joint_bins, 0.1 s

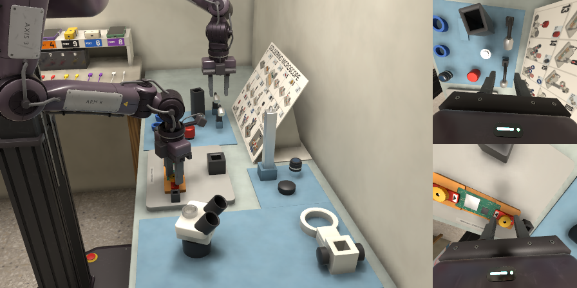R joints -21 3 -35 94 31 -72 153, 262 -62 50, -1 0 -100, 50 -87 -1, 39. L joints 42 53 -68 85 -67 -25 22, 433 307 138, 0 0 -100, 100 1 0, 40. Torso joints 888. Base. Camera 269 -968 655, 10 86 -49, 99 -12 -1

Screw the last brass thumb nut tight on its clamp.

129 129 127 128 127 127 126 90 128 128 128 128 128 128 128 94 128 128 128 128
